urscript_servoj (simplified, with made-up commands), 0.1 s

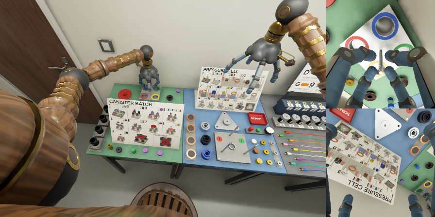R joints 35 74 -63 90 72 -116 -43, 751 -214 1236, 0 0 -100, 0 100 0, 195, tips 0 -110 179, 109 0 179, 0 109 179, -109 0 179. L joints 45 68 -91 73 70 -83 -131, 781 344 943, -1 0 -100, 94 35 -1, 30, tips 0 25 179, 25 0 179, 0 -25 179, -25 0 179. Torso joints 486. Base. Camera 108 23 1719, 54 18 -82, 31 -95 0
right: servoj([0.6178, 1.2835, -1.1020, 1.5748, 1.2493, -2.0182, -0.7579])
right: rq_move(0)
right: set_thumb([0.000, -0.110, 0.179])
right: set_index([0.109, 0.000, 0.179])
right: set_middle([0.000, 0.109, 0.179])
right: set_ring([-0.109, 0.000, 0.179])
left: servoj([0.7933, 1.1943, -1.5948, 1.2725, 1.2166, -1.4424, -2.2814])
left: rq_move(216)
left: set_thumb([0.000, 0.025, 0.179])
left: set_index([0.025, 0.000, 0.179])
left: set_middle([0.000, -0.025, 0.179])
left: set_ring([-0.025, 0.000, 0.179])
set_torso([0.486])
set_base([0.000, 0.000, 0.0000])

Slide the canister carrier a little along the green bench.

right: servoj([0.6184, 1.2831, -1.1019, 1.5763, 1.2496, -2.0187, -0.7572])
left: servoj([0.7870, 1.1604, -1.6062, 1.2423, 1.1851, -1.4051, -2.2949])
left: set_ring([-0.024, 0.000, 0.179])
set_base([0.000, 0.000, 0.0004])
